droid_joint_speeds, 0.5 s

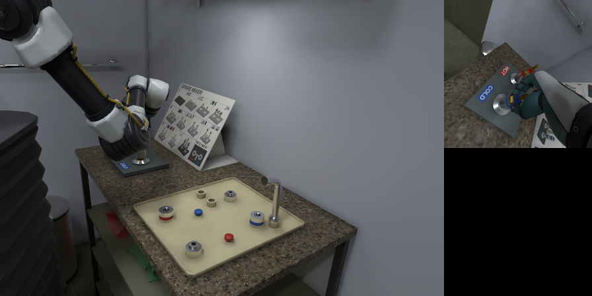R joints 14 28 95 48 -77 -31, 493 -329 115, 0 0 -100, 82 57 0, 19, tips 16 30 124, 23 63 125, 5 65 126, -10 40 62, -21 39 56. Torso joints 460. Base. Camera -626 -467 512, 92 -14 -36, -13 -99 5

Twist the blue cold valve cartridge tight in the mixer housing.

[-0.12, -0.36, 0.16, -1.10, 0.07, 1.19, 0.77, -0.003, -0.046, 0.014, 0.003, 0.024, 0.005, 0.001, 0.032, 0.011, 0.000, 0.000, 0.002, 0.000, 0.001, 0.000, 0.000, 0.000, 0.000, 0.000]
